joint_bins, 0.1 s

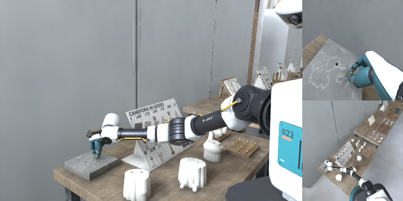R joints 23 57 54 24 -55 45, 406 -782 56, 0 -8 -100, 43 -90 7, 0, tips 15 37 124, 17 56 125, 6 45 63, -10 43 56, -22 42 51. Torso joints 256. Base. Camera 552 336 585, -35 -91 -22, -94 35 1

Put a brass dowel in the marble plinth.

129 127 126 127 129 127 0 128 128 128 128 128 128 128 128 128 128 128 128 128 128 128 128 128 128 128
